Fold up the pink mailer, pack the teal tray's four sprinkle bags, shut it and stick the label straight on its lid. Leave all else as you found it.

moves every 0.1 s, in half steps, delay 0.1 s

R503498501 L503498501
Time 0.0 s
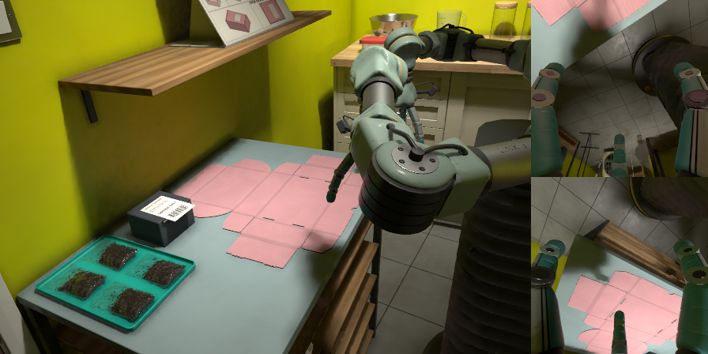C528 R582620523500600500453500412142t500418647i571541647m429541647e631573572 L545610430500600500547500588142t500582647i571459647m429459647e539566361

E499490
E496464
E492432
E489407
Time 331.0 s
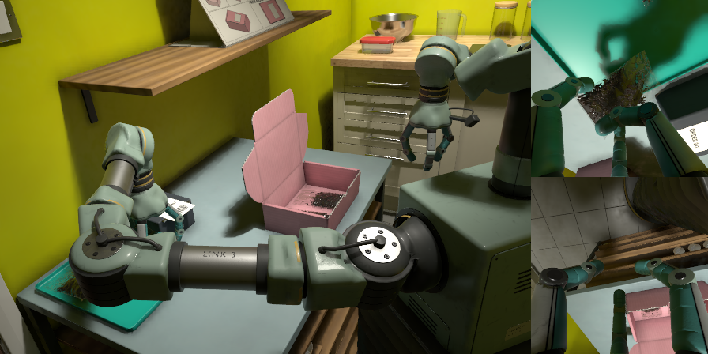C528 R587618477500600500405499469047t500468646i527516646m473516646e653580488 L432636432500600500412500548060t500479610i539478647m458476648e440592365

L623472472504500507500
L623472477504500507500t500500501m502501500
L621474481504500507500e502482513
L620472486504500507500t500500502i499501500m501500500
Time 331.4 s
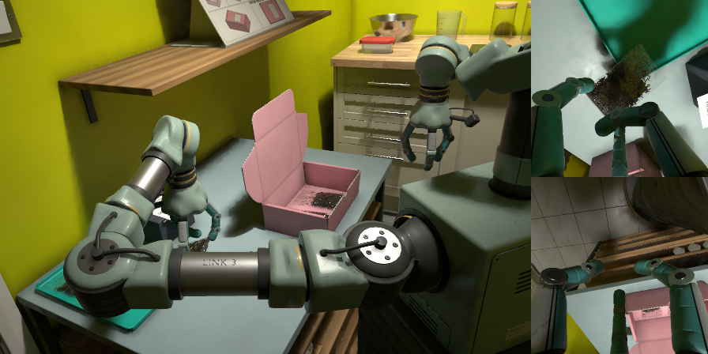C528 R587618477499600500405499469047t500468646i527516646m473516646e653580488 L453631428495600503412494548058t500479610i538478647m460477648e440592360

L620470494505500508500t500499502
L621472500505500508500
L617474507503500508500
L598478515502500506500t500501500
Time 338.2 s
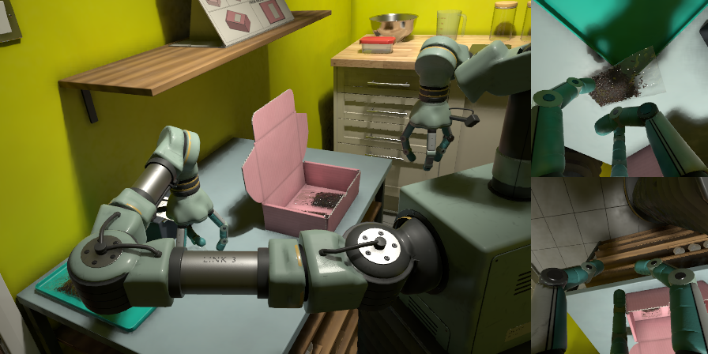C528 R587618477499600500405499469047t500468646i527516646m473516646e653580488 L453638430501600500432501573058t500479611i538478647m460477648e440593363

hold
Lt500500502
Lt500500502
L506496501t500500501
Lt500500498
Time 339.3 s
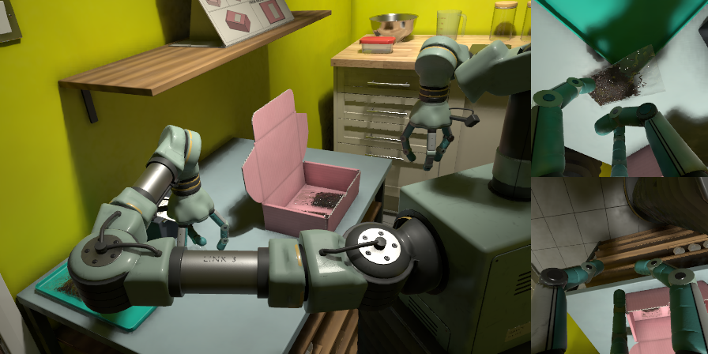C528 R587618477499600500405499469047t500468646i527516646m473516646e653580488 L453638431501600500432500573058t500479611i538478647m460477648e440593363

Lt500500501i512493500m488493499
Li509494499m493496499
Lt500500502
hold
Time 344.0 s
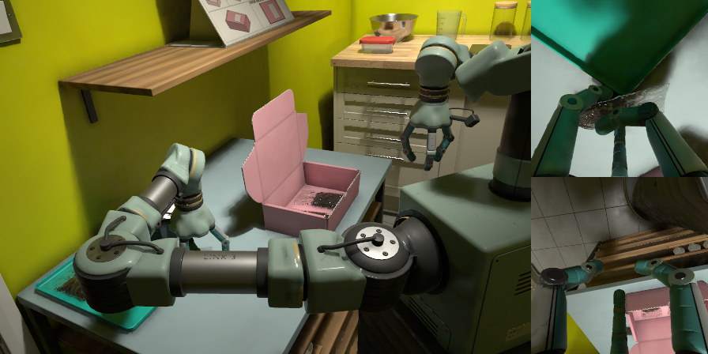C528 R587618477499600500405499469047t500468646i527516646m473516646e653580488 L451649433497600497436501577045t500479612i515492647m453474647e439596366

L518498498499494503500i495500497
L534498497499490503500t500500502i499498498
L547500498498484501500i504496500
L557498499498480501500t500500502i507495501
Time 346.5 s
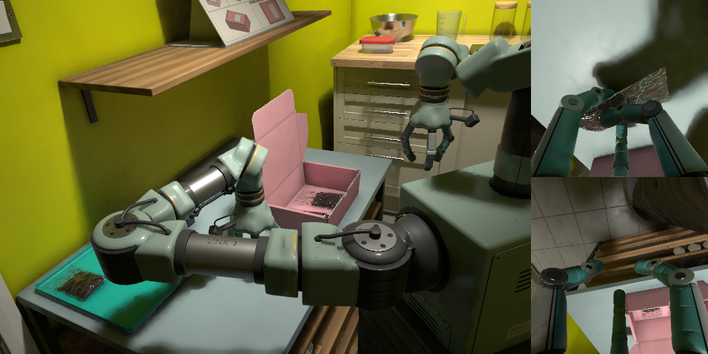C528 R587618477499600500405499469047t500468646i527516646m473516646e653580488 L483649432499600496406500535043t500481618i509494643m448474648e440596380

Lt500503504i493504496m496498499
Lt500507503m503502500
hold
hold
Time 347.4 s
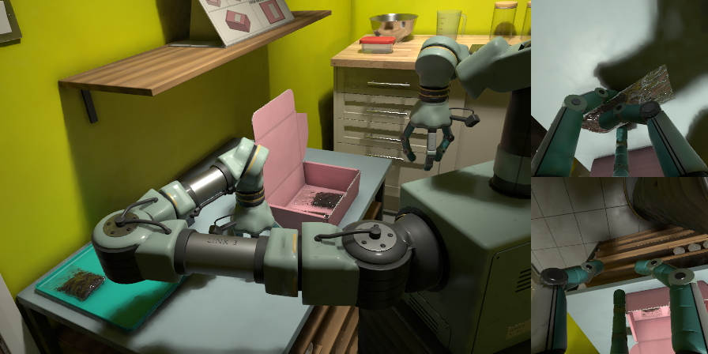C528 R587618477499600500405499469047t500468646i527516646m473516646e653579488 L483649432498600495407500536042t500483617i509497643m446474647e440596380

L509474499503508498500
L510472501503508498500t500500501m506502501
L508472502503506498500t500499500i493503496m505502501
L507472500502506499500i492504495m503501501
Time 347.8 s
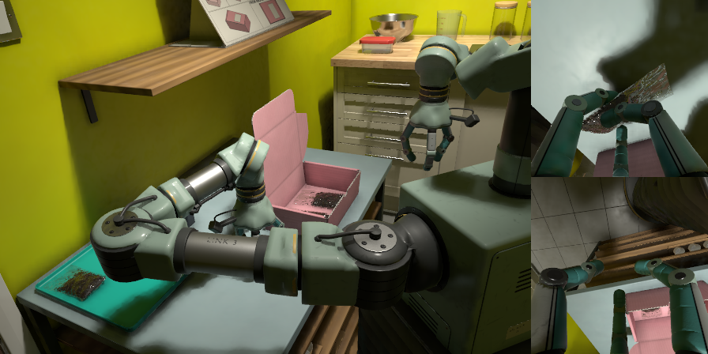C528 R587618477499600500405499469047t500468646i527516646m473516646e653579488 L484645432499600498408500540039t500484618i508497642m449474647e440594380

Lm501501500
L503488498t500501501i492504494
Lt500502502
hold
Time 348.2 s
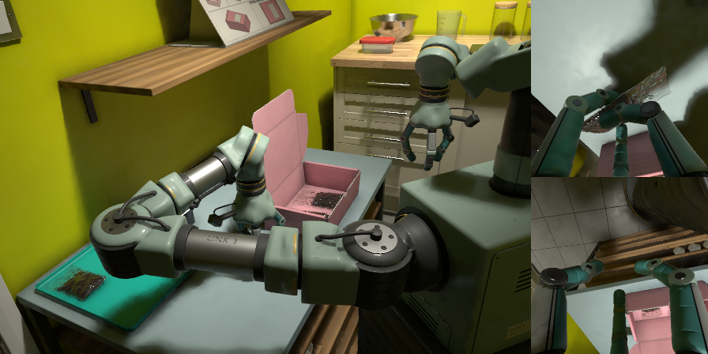C528 R587618477499600500405499469047t500468646i527516646m473516646e653579488 L485643432500600498409500542038t500483617i507497642m449475647e441593380

hold
hold
hold
L502498499
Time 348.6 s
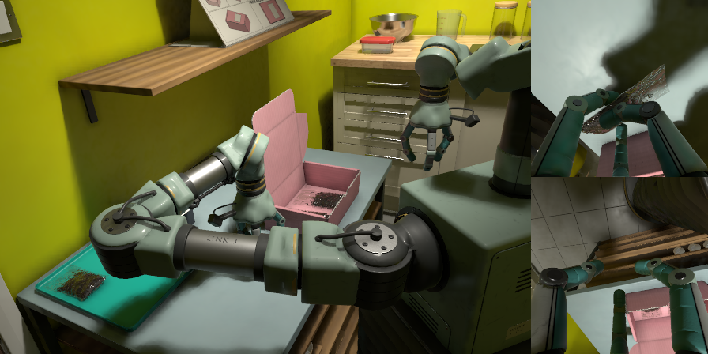C528 R587618477499600500405499469047t500468646i527516646m473516646e653579488 L485643432500600498409500542038t500483617i507497642m450476647e441593380

hold
hold
L507506500502502499500e501498502
L513514501502504499500
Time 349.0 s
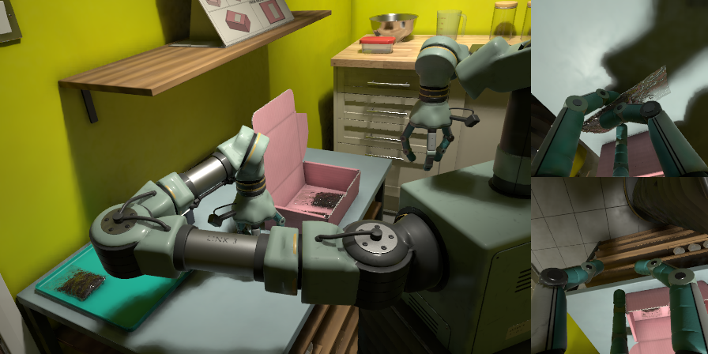C528 R587618477499600500405499469047t500468646i527516646m473516646e653579488 L485643432500600498409500542037t500483618i507497642m450476647e441593380

L517518504504506499500
L518516505504506499500
hold
hold
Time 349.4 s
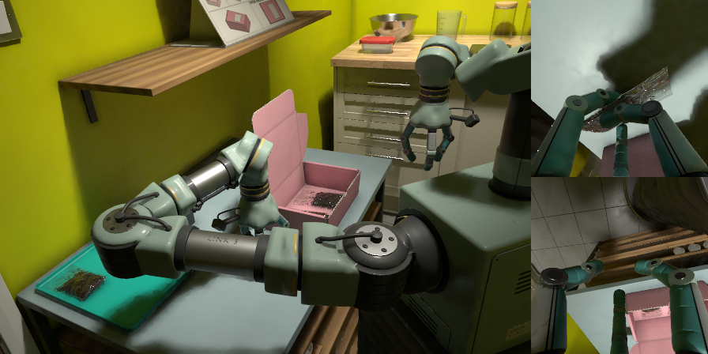C528 R587618477499600500405499469047t500468646i527516646m473516646e653580488 L487646433500600500410500544037t500483618i507498642m450476647e441594381

hold
L502498499
hold
Lt500494493i505497500m492496500
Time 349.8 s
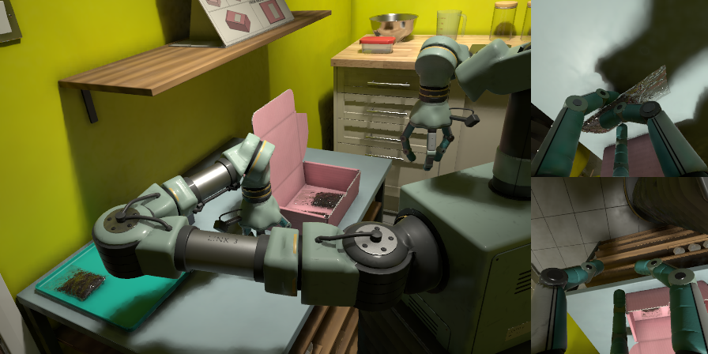C528 R587618477499600500405499469047t500468646i527516646m473516646e653580488 L487647433500600500411500545038t500483617i507497642m450476647e441594381

Lt500493491m489494499
Lt500494492i507497501m490494499
Lt500497496i510495504m496498500
Li510494503m501500500
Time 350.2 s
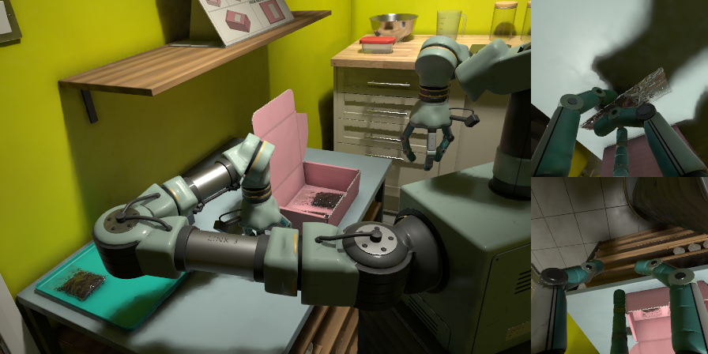C528 R587618477499600500405499469047t500468646i527516646m473516646e653580488 L487647433500600500411500545054t500476609i513494643m440470647e441594381

Li510494503
Li510494502m503500500
Li510494502
Li510494502
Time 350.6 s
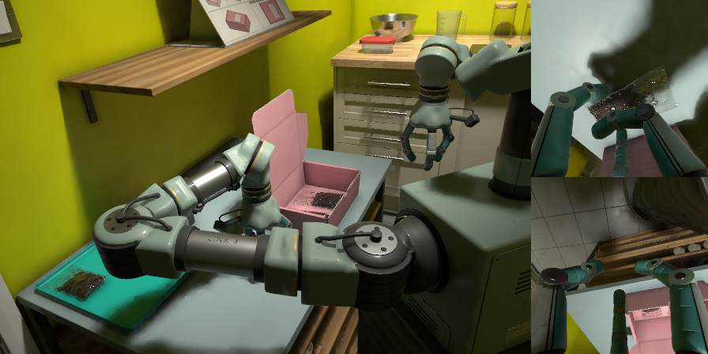C528 R587618477499600500405499469047t500468646i527516646m473516646e653580488 L487647433500600500411500545063t500475608i526487647m441470647e441594381

Li509494501
Li509495500
Li508495500
Li508495499
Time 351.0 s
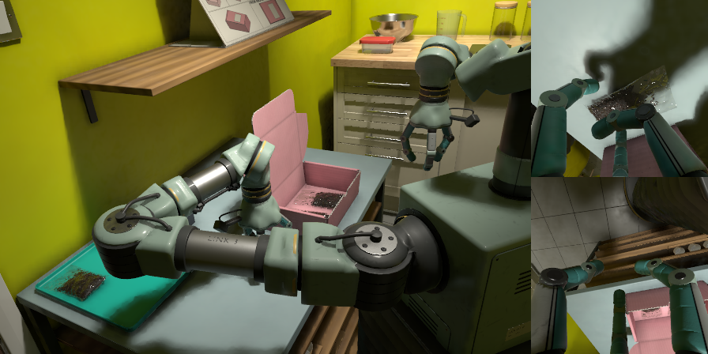C528 R587618477499600500405499469047t500468646i527516646m473516646e653580488 L487647433500600500411500545071t500475608i535481648m442470647e441594381

Li508495499
Li507496499
L503494505502504499500i507496499
L503490512503508498500i507496498
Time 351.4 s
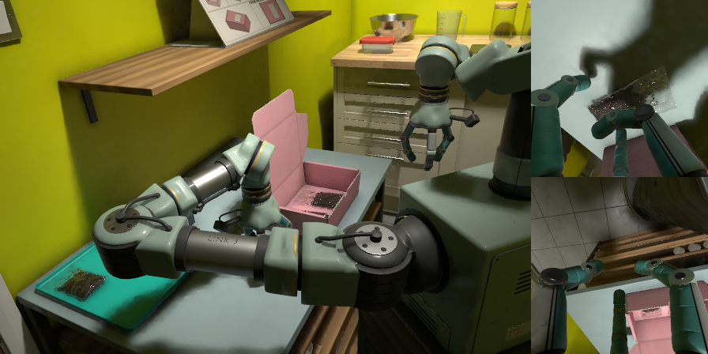C528 R587618477499600500405499469047t500468646i527516646m473516646e653580488 L487647433500600500411500545079t500475608i546475647m442470647e441594381

L506490520i507496498
L508496523i508495498
L511500524i506496500m501499500
L511500521i503498501m501498500
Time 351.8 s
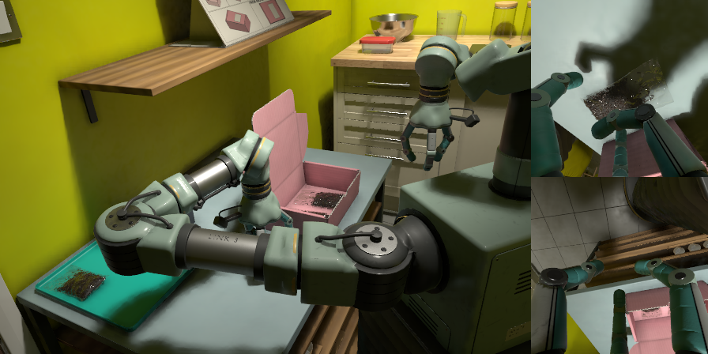C528 R587618477499600500405499469047t500468646i527516646m473516646e653580488 L488646437502600502412501548085t500475608i554469645m442470647e441594385

L507498514
Li500499501
L503498501
Lm500499500
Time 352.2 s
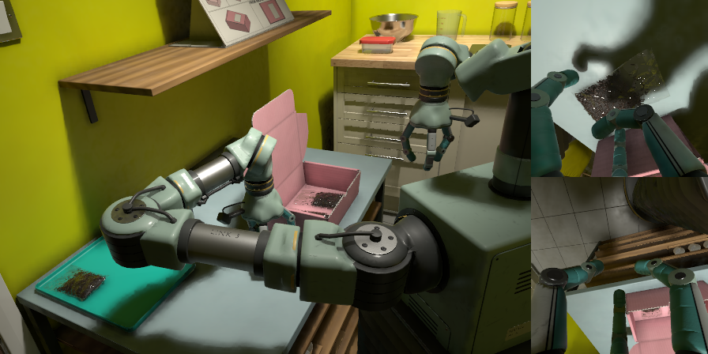C528 R587618477499600500405499469047t500468646i527516646m473516646e653580488 L489646439502600502412501548087t500476608i556468646m443468647e442594387

hold
L502498499
L503504501
L501512502
L502516503
L504516502
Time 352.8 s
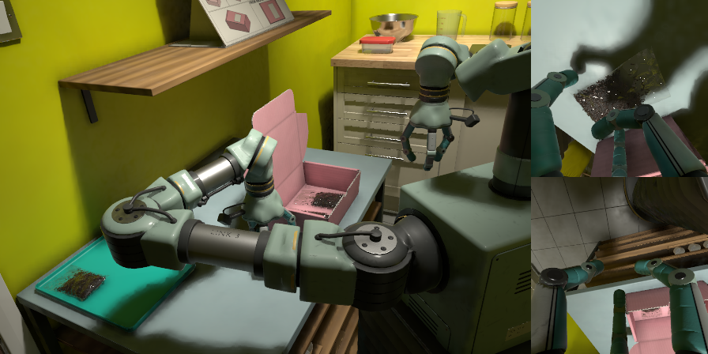C528 R587618477499600500405499469047t500468646i527516646m473516646e653580488 L489647440502600502412501548088t500475608i557467646m443467647e442594387

hold
hold
L502498499
L502498499
hold
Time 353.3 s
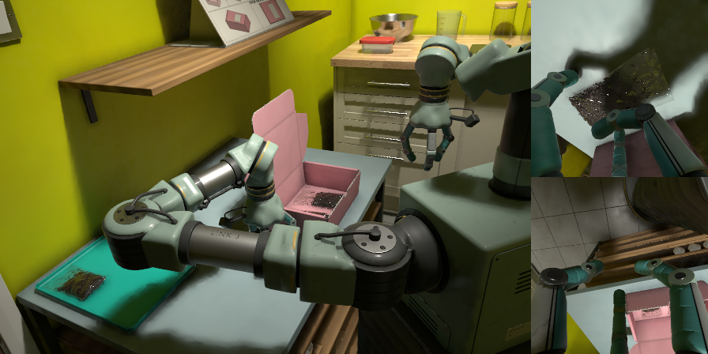C528 R587618477499600500405499469047t500468646i527516646m473516646e653580488 L490650440502600502412501548088t500475608i557467646m443467647e442596388

hold
L502498496503504498500
L503496493506506498500
hold
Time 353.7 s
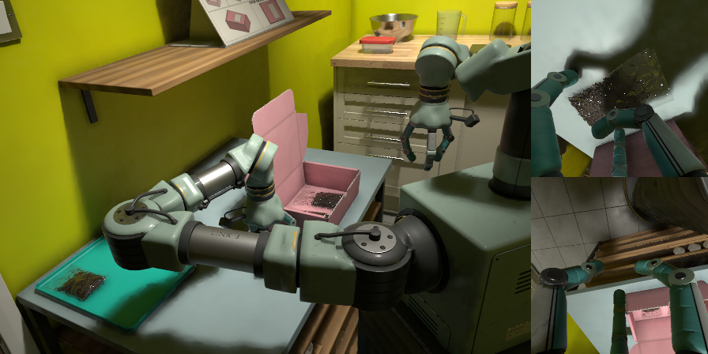C528 R587618477499600500405499469047t500468646i527516646m473516646e653580488 L490650440502600502413501549087t500476608i557467646m443467647e442596387

hold
L501498497502500499500i500501501
hold
hold
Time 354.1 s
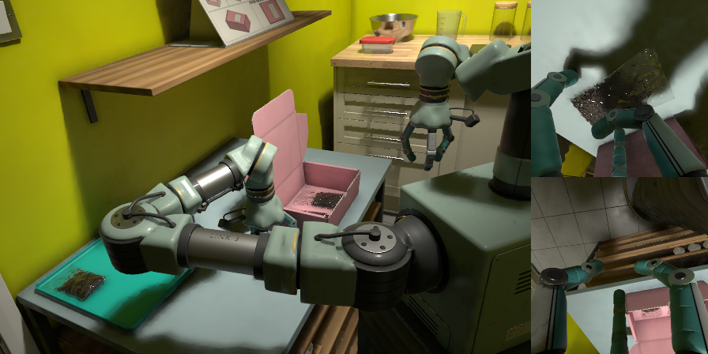C528 R587618477499600500405499469047t500468646i527516646m473516646e653580488 L490649440503600504414500550088t500475608i557467647m443467647e441596385

Li502500500m507504500
Li502499500m514508501
Li493504500m514508501
Li486508501m512507500
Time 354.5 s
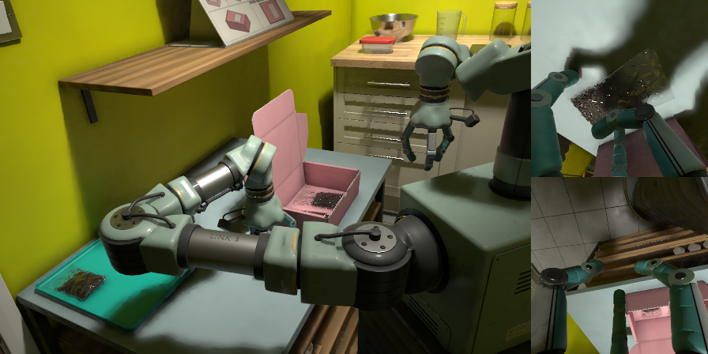C528 R587618477499600500405499469047t500468646i527516646m473516646e653580488 L490649440503600504413500550083t500475608i557467647m450471647e441596385

Li487508501m511506500
Lm510506500
Lm510505500
Lm510505500
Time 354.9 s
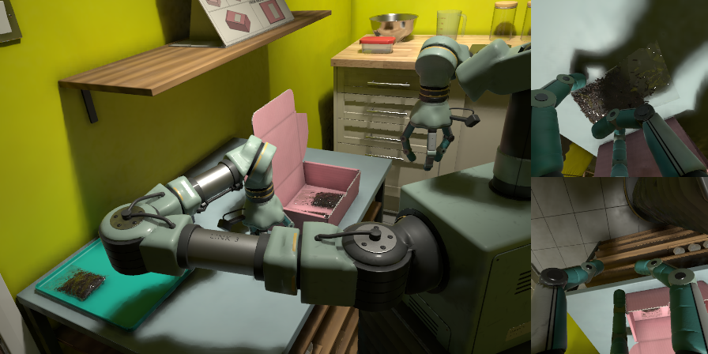C528 R587618477499600500405499469047t500468646i527516646m473516646e653580488 L490649439503600504414501550065t500476608i547473647m463479648e441596385

Lm510505500
Lm510505500
Lm510505499
Lm511505498
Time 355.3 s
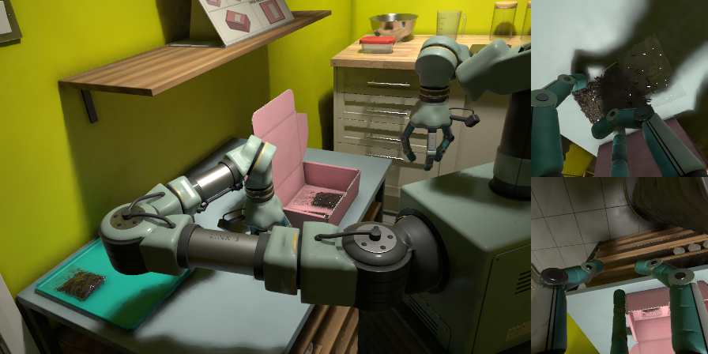C528 R587618477499600500405499469047t500468646i527516646m473516646e653580488 L490649439503600504413501550056t500475608i547473647m475486648e441596385

Lm512506496
Lm513506495
hold
Lm503501499
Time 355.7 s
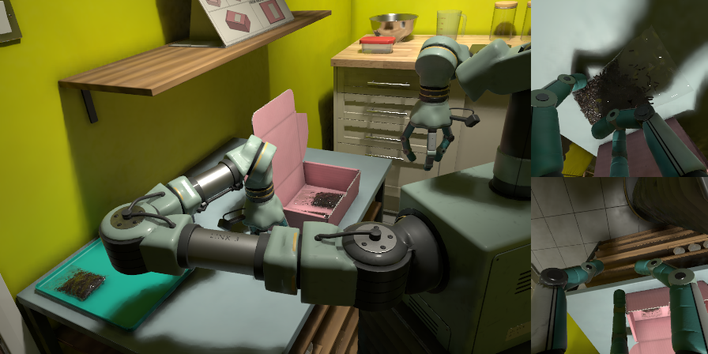C528 R587618477499600500405499469047t500468646i527516646m473516646e653580488 L490649439503600504413501550048t500475608i547473648m486491645e441596385

Lm493496502
Lm489494504
Li508495500m494497499
Li511494499m494497499
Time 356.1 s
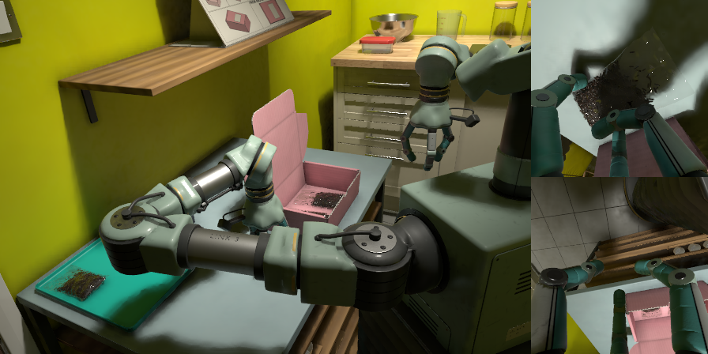C528 R587618477499600500405499469047t500468646i527516646m473516646e653580488 L490649439503600504414501550051t500475608i547473647m481489646e441596385

Li514492498m492495501
L502500499i514492497m490494502
Lm490494502
Li501499501m491494501
